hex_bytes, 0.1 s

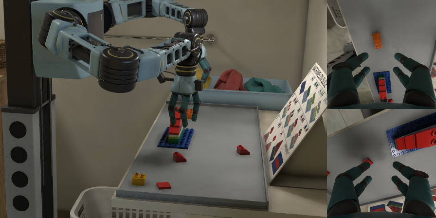R 73 441 1544, 0 100 1, 45 -1 89, 47, tips 19 -31 131, 19 32 131, -19 32 131, -19 -31 131. L 118 404 1926, 0 100 0, 95 0 -30, 55, tips 19 35 131, 19 -36 131, -19 -35 131, -19 36 131. Base. Camera 559, 1 26 97, 100 -3 0

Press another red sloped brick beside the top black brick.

7DF7C78507F280A719946800800800800800800800800800800800800800800800800800800815800800800800800800800800800800800800800800800
